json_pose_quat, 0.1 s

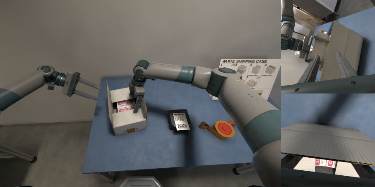R 593 46 908, -5 20 -98, -98 -22 0, 128. L 572 238 1017, -13 -90 -42, -48 43 -77, 54. Base. Head 0 50. Camera 133 2 1546, 64 0 -77, 0 -100 0
{"right": {"position": [0.593, 0.046, 0.908], "rotation": [0.064, -0.776, 0.622, 0.083], "gripper": 0.128}, "left": {"position": [0.572, 0.238, 1.017], "rotation": [0.186, 0.175, -0.825, 0.504], "gripper": 0.054}, "base": [0.000, 0.000, 0.000], "head": [-0.001, 0.874]}

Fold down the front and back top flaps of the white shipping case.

{"right": {"position": [0.593, 0.046, 0.905], "rotation": [0.065, -0.776, 0.621, 0.082]}, "left": {"position": [0.568, 0.239, 1.011], "rotation": [0.229, 0.256, -0.779, 0.525]}}
